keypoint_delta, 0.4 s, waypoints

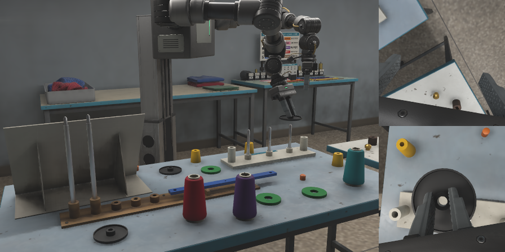R 405 284 1433, 29 89 -34, -76 0 -65, 20. L 571 211 1764, 0 100 0, 35 0 94, 110. Camera 485, 0 22 98, 100 2 0

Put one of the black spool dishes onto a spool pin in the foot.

R522506576493500492502500502 L500500500499501499500501499
